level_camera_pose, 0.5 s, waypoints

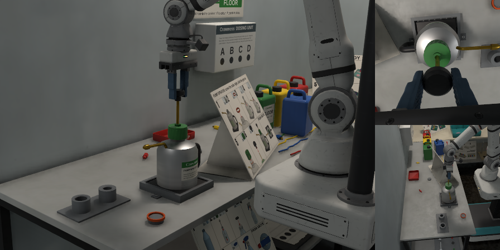R -20 264 1306, 0 100 0, -63 0 -78, 36. Base. Camera 1309, 1 26 97, 100 -2 0
R495566577500600500437500422036 B500500500

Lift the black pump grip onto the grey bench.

R495561577500600500437500422000
